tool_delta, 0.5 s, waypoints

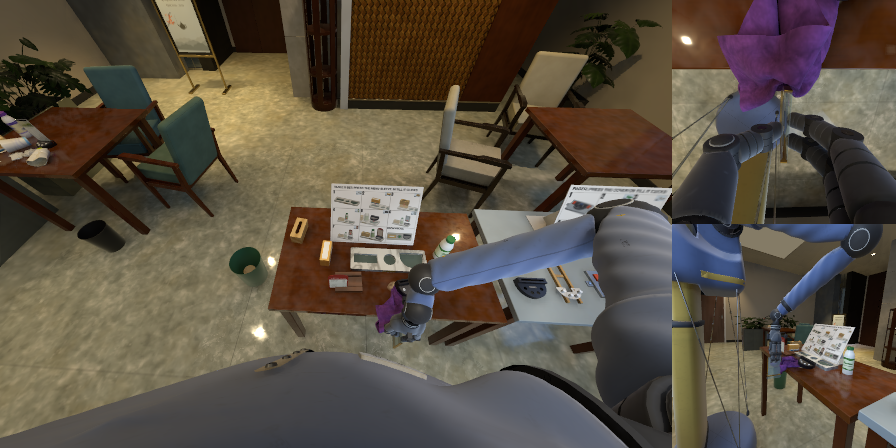R 237 928 172, 2 100 -5, 99 -3 -12, 3, tips 0 -12 176, 15 12 177, -15 13 177. Base. Camera 1742, 0 80 60, 100 0 0

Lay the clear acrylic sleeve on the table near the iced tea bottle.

R502502536500501498497t500521490i500483492m500483492 B500500500
